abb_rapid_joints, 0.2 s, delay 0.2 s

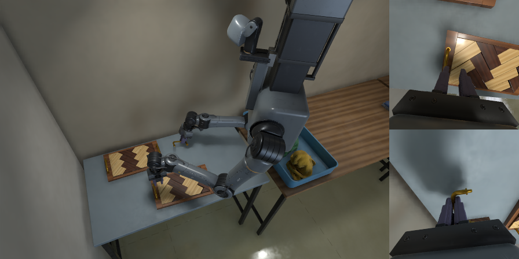R joints -7 -4 -9 101 9 -80 -30, 440 -155 51, 25 10 -96, -47 88 -3, 9. L joints 14 2 -13 88 22 -103 108, 506 199 107, 0 0 -100, -89 -46 0, 26. Torso joints 510. Camera 244 831 1305, 8 -66 -75, -99 -16 4
T_ROB_R: MoveAbsJ [-7.1,-4.1,-9.1,101.2,8.8,-79.6,-29.6], vmax, fine, tool0;
T_ROB_R: g_MoveTo 8.7;
T_ROB_L: MoveAbsJ [14.4,1.5,-12.8,88.0,21.8,-102.6,108.3], vmax, fine, tool0;
T_ROB_L: g_MoveTo 26.0;
Set_torso [509.9];

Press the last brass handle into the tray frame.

T_ROB_R: MoveAbsJ [-14.9,-6.4,-7.1,107.5,-0.8,-68.1,-36.9], vmax, fine, tool0;
T_ROB_R: g_MoveTo 5.9;
